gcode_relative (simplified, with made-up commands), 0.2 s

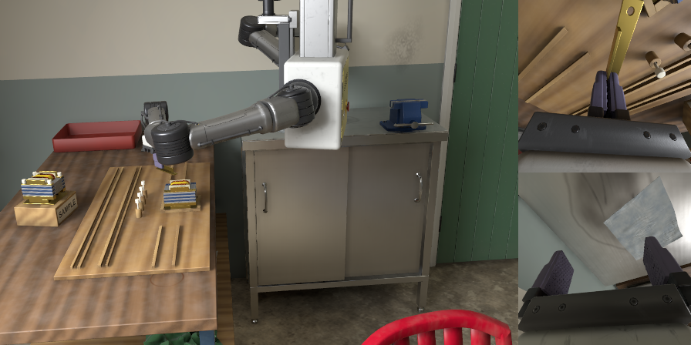R 48 -623 283, 0 0 -100, 0 100 0, 94. L 499 173 106, 0 0 -100, 52 86 0, 2. Base. Camera -195 1794 703, 20 -92 -35, -98 -21 -2

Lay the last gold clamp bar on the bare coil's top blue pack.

T2 G91 G1 X-19.8 Y27.4 Z3.9 A-0.1 B-0.3 C18.1 S0.0
